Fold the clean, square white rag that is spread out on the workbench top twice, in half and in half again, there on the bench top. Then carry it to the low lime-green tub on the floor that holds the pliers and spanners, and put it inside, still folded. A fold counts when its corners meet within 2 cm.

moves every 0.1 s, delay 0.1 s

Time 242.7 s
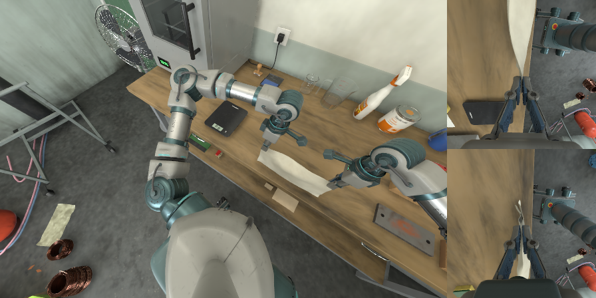C562 R596630284496600494442493418003e624584213 L541630322495600495442493419002e470583355

R484487480497501502500 L486489483498501501500
R490492488 L493493491498501501500
L498497497
hold
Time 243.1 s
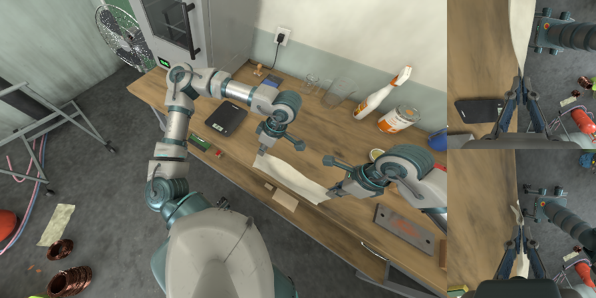C562 R591626277495599492442490419003e624582209 L537626316494600492441490420002e468581355

hold
hold
hold
hold
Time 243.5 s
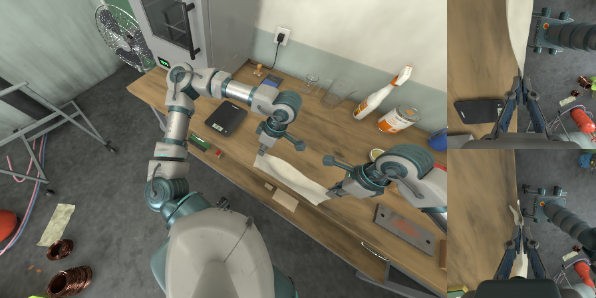C562 R590626277494599491442489419003e624582209 L537626316494599492441490420002e468581355

hold
hold
hold
hold
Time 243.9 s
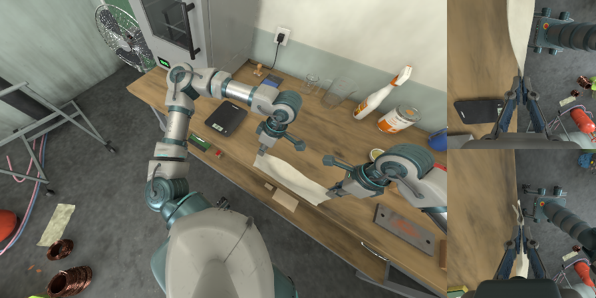C562 R590626277494599491442489419003e624582209 L537626316494599492441490420002e468581355

hold
hold
hold
hold
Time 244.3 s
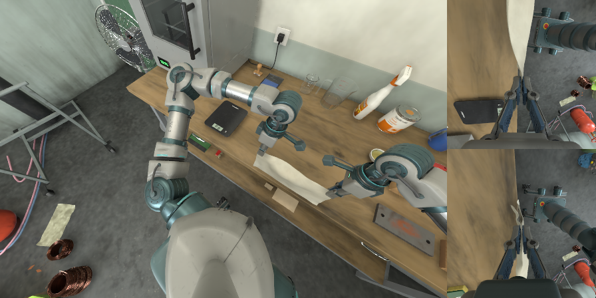C562 R590626277494599491442489419003e624582209 L537626316494599492441490420002e468581355

hold
hold
hold
hold
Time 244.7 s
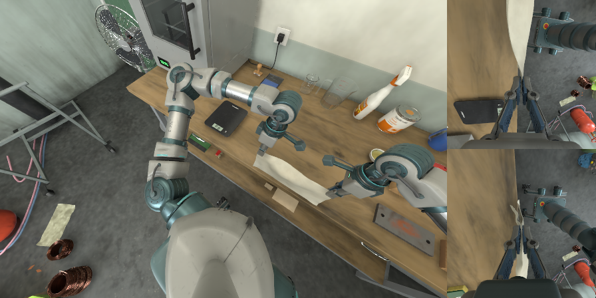C562 R590626277494599491442489419003e624582209 L537626316494599492441490420002e468581355

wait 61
R500499500 L500499500
R503503505498500502500 L504503506497500502500
R508508512495500504500 L509508513494500504500
R513514519493500505500e498507524 L515514518493500505500
R516518524492500506500 L518517522492500506500
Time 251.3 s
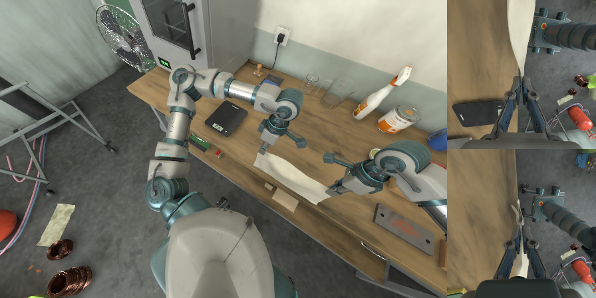C562 R593628280491599487442484420003e624584212 L539628319491599487442484420002e470584356

R516520524491500507500 L517520524491500506500
R515522522491500507500 L517522525491500506500e519519501
R514524521491500506500 L515524524492500506500e522518499
R515526521492500505500 L514526522493500505500e522519498
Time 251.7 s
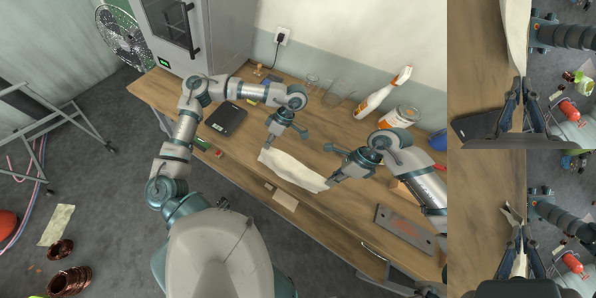C562 R600637290480594474445467423003e622589225 L547637329481594473444467424002e478592356

R515527520495500503500 L513528521495500503500
R515526520498500501500 L513529520498500502500
R514526519 L513529519
R514527519500500500500 L514529518500500500500
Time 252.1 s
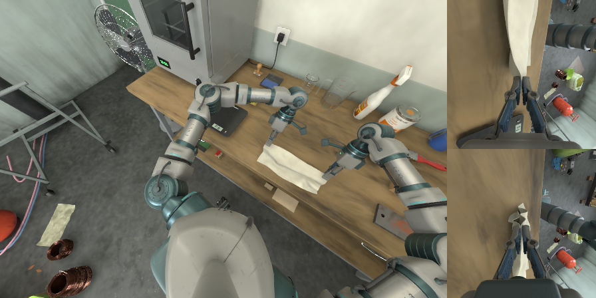C562 R607649299474590465447457427003e618597237 L553650339475590465447457427002e486600355

R516525520 L514525520
R517522520 L514520522
R514516517 L512514519
R510509513 L510508513
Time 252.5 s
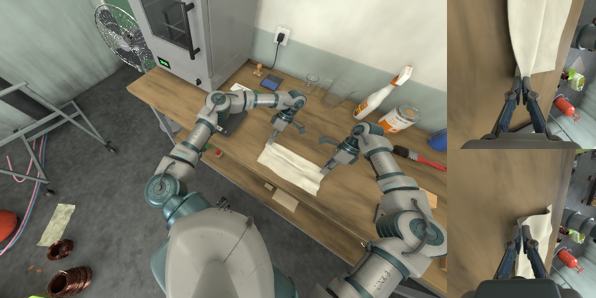C562 R614661308473590464448456427003e612605249 L560662349474590464447456427002e495607352

R505503507 L505503507
hold
hold
hold
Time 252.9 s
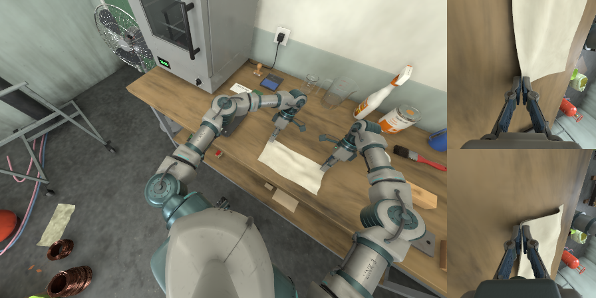C562 R617664312474590465447456427003e608608254 L563665353475590465447457427002e499609350

hold
R496490494501500499500 L496489494501500500500
R491480488502500498500 L493479489502500499500
R488472483503500497500 L489471484503500497500
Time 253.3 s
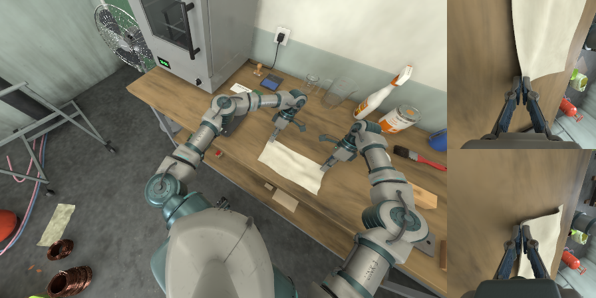C562 R616662311475590465447457427003e609606252 L562663352475590465447457427002e497608350

R486469481504500497500 L486467481503500497500
R483467480504501497500e512478474 L485465480503500498500e484480505
R481467478504501498500e510478475 L485466479503500498500e484479503
R481467476504500498500 L483467476504500497500
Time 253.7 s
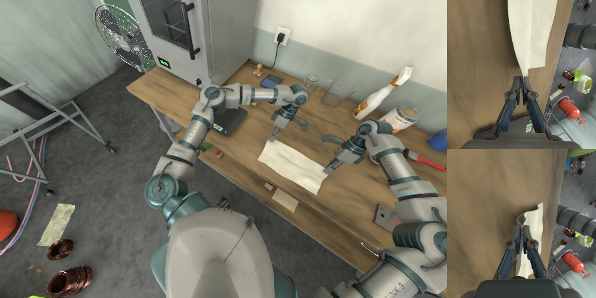C562 R611651305480593471445464425003e617597240 L557651345479593471445464425002e488600354

R481469476504500497500 L481468474504500497500
R480469474505500497500 L481468473504500497500
R479470471505500497500 L480470471504500497500
R478473470504500497500 L480473471505500497500
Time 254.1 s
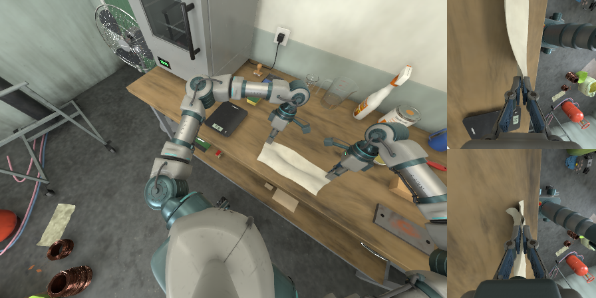C562 R602637294485596478443473422003e621589226 L550637334484596478443472422002e479591355

R477476470504500497500 L479477472505500497500
R476482468503500498500e502489474 L478483471503500498500e486486498
R475488466502500499500e502492474 L476489468502500499500
R475495465502500499500e502496476 L475494467501500499500
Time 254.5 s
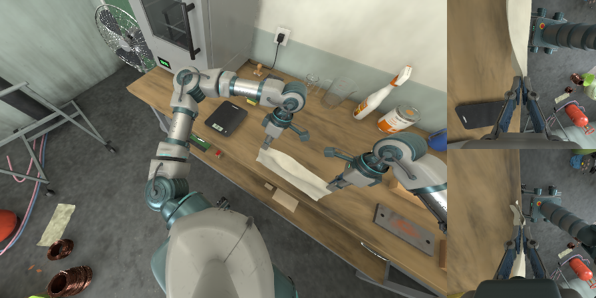C562 R593628281490598485442482420003e623583214 L541627322489598485442481420002e471584355

R476499466 L476497469501500499500
R480500471501500499500 L479499473501500499500
R485500478 L483501478
R491500487 L491500487500500500500
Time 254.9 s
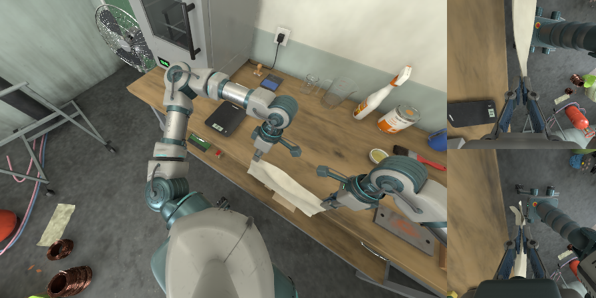C562 R583627267492599488442485420003e624582204 L531626309491599488442485420002e466580355

L497499496
hold
hold
hold
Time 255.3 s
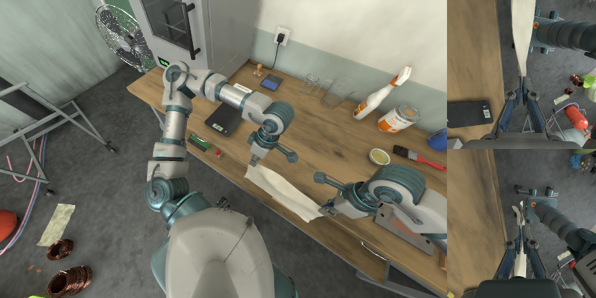C562 R581628264492599488442485420003e624582202 L528627306491599488442484420002e466580355

R499498499
R499498500
hold
R499498500
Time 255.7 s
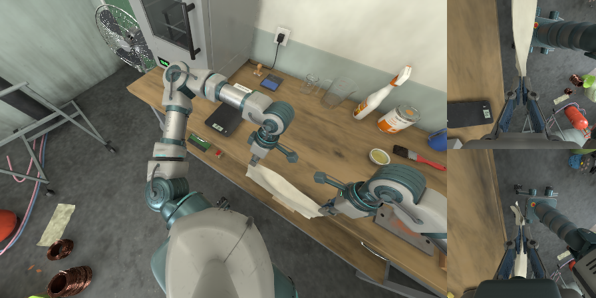C562 R581627264492599487442485420003e624582202 L528627306491599488442484420002e466580355

hold
hold
hold
hold
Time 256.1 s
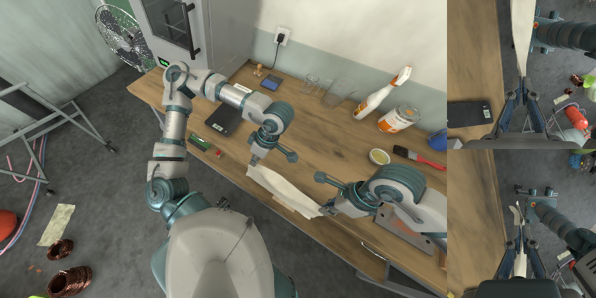C562 R581627264492599487442485420003e624582202 L528627306491599488442484420002e466580355

R499510500499500501500 L499512498499500501500
R500522501497501503500 L498525496497500502500
R501530504496501504500e504514509 L499532497496501502500e504518506
R502531507495500504500e503514513 L502534501495500503500e505521507
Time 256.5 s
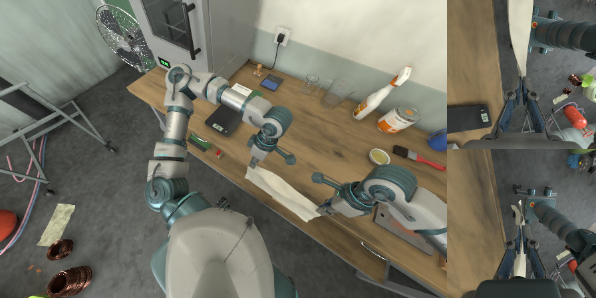C562 R582632265489598485442482421003e625585203 L528633305489598485442482421002e467583356

R507528513494500504500e503515519 L507530509494500504500e507522506
R513522521494500504500e502514522 L513522517494500504500
R517515525494500505500e499512527 L518515524494500504500
R520509527495500504500e498511526 L520509527494500503500
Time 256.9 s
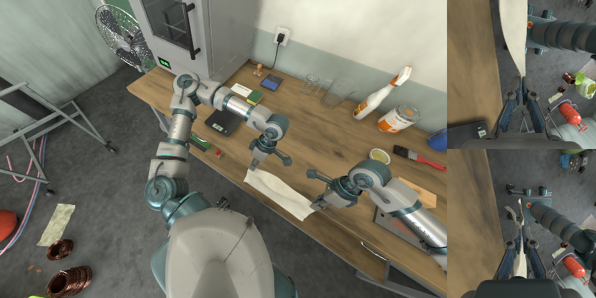C562 R585645271483596476443471423003e626590210 L532646309483596477443471423002e470592358

R521507528496500503500e496509528 L522507527495500503500
R520508528496500503500e494507530 L522508526496500503500
R521510527497500502500 L521510527498500502500
R521511526499500501500 L519511528499500501500
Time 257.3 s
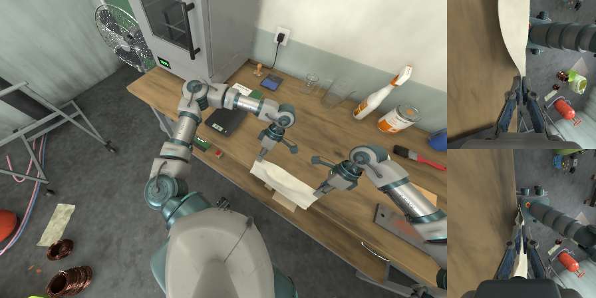C562 R594650283476592468446461426003e625594222 L542651321477592468445461426002e476597358

R521512526499500501500 L519511529499500501500
R521511528 L519511530
R520511529499499500500 L519512529499500500500
R519512529499499500500 L519513528499500500500
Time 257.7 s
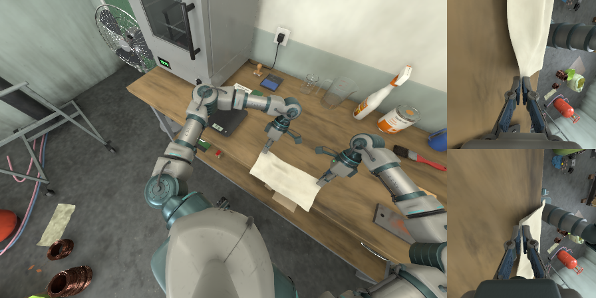C562 R604656295474590466447457427003e621599234 L550656334475591466446458427002e483602356

R519512528 L519513528
R518511527 L517511526501500500500
R514509521 L514507521
R509506513 L511504514
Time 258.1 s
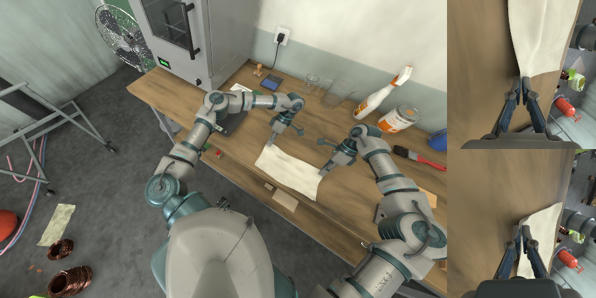C562 R613662308473590464447455428003e613605248 L559663347475590464447456428002e493607353

R504502506501500499500 L506501506
hold
hold
hold
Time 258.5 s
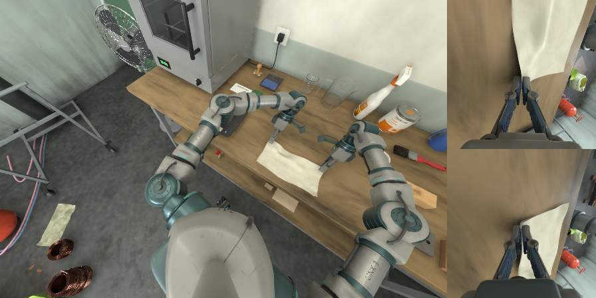C562 R615664312474590465447456427003e609607253 L562665351475590465447457427002e497608351

R501499499 L499499501
R504500499 L500499503
R504500498 L500499503499501501500
R502500497500500499515 L499499502500501501515
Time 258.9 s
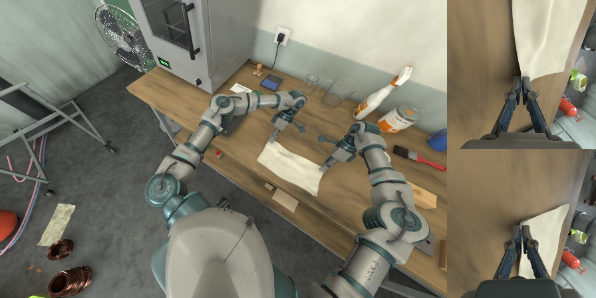C562 R617664312474590465447456427003e609608253 L562665352475590465447457427002e497608351

R500499496 L498498499
R499496496500500500521 L498495497500500500520
R500494498 L499494498
R502493501 L501493500
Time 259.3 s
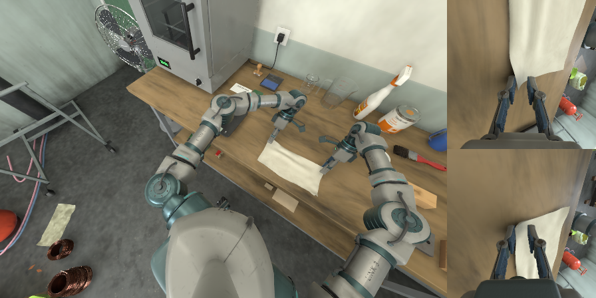C562 R617664311475590465447457427026e610607253 L562664352474590465447456428026e498608350

R504491505 L504490505
R506487508501500499500 L506487511501500499500
R508483511505500497500 L507484513505500496500
R506481510508498494503 L507482511508500494500
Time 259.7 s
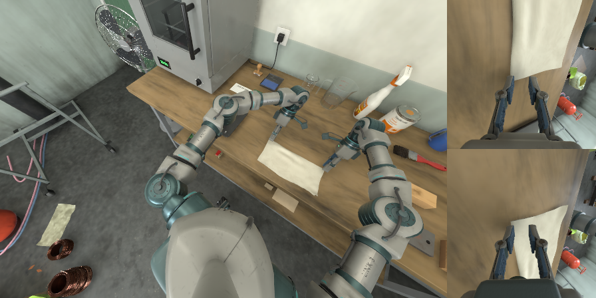C562 R620661314475590465447457427026e606607257 L564661355474590465446456428026e501607349

R496483501508492495500 L505486505507498496500
R484487491507484497505 L502492498504496499505
R477488488506479498500 L502495495502493500500
R475486488506478499500e510485483 L503494493502490501500
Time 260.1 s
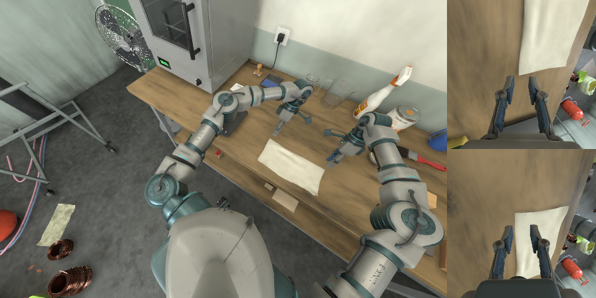C562 R619654316485595473454469417033e610600251 L567655358480594472447466423026e500603349

R476487489505480499500e506486486 L506491489504484501500e504494497
R479490490504482499505 L509488486505478502505e503489496
R479491492504483500500 L510487484506475502500
R478492493504483500500 L510488483506475502504
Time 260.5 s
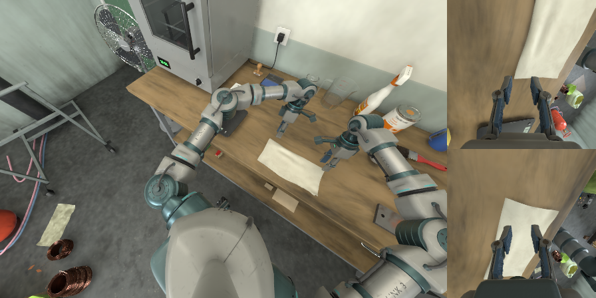C562 R609649311495597478482477404038e614593243 L569652354485595473468470410036e499599348

R478492492504482500500 L511490483506474502500
R479493492504482499504 L512491482506474502500
R480494493504482499500 L512492483506474502500
R480495495505482499500 L512493485506474502503
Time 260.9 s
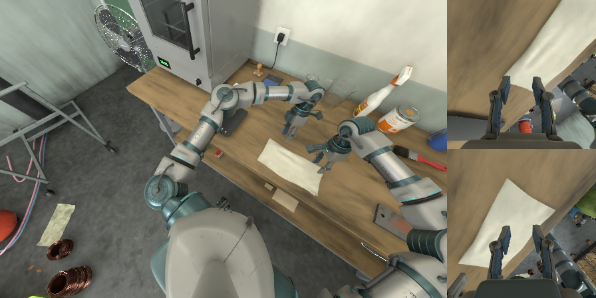C562 R600647308502599484508484402042e616591239 L575648347491597478506478403040e500594347

R479496497505482499500 L512496485506475503500
R478497496504481499500 L512497484506475503500
R476498496505480499500 L512498484506475502500
R474499497505480499504 L513498484506476501503
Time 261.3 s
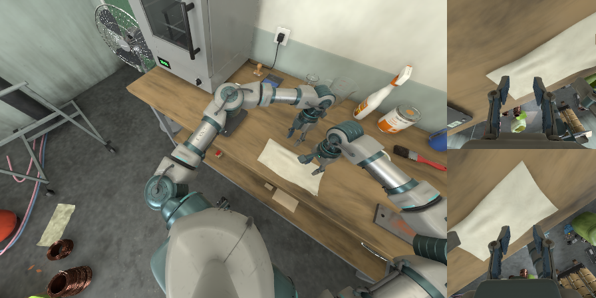C562 R591645307507599492536490407042e617589237 L580646340494599484544488411043e503591344

R472499497505478499500 L511498485505480501500
R471499496506477499505e499499501 L509498488504483501500
R475500496505479499500e499499501 L507498490504486501500
R479501496504482499500e500501501 L506499491503488501500
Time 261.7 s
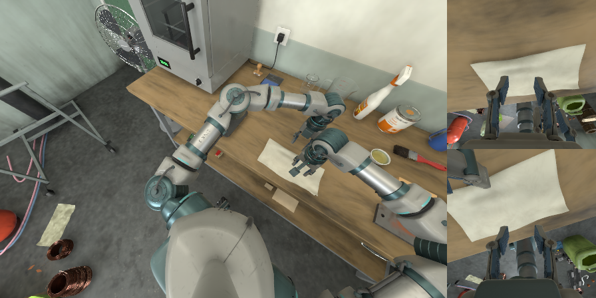C562 R579645306510599504564496423047e617589237 L586646334496599490570496429046e508588340

R482500497504486500500 L504499493502491501500
R486500499503489500500 L503499495501493501505
R492500499501494500500 L501499497501496500500
R496499500
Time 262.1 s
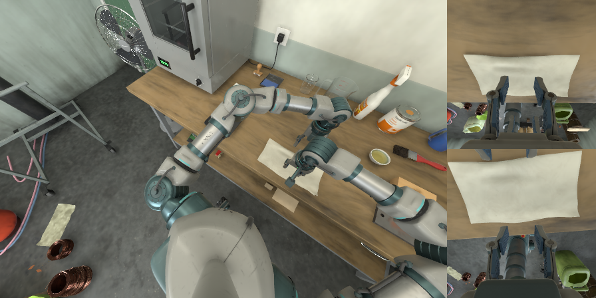C562 R571646305510599512580499440047e617589237 L588646331495600493580500440048e511587337

L498498500500500500497
hold
hold
hold
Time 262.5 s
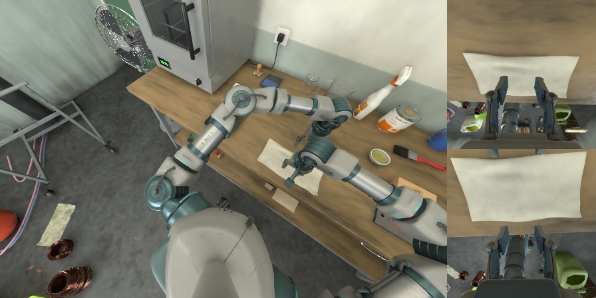C562 R571647305509599512581500441047e616589238 L588646331495600493581500441048e511587337

hold
R499498499
hold
hold
L498498500
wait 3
